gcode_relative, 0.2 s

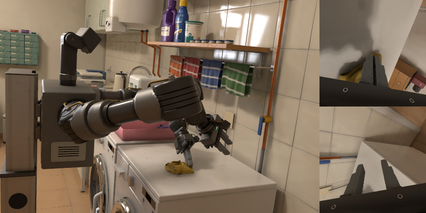R 583 -323 1049, 76 8 -64, -50 -56 -66, 34. L 584 -51 879, 1 -71 -71, 2 -71 71, 2. Base. Camera -50 -1242 1375, 36 92 -18, 93 -35 8

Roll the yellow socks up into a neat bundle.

T2 G91 G1 X-0.3 Y-0.1 Z-0.4 A-0.1 B-0.1 C0.0 S2.9
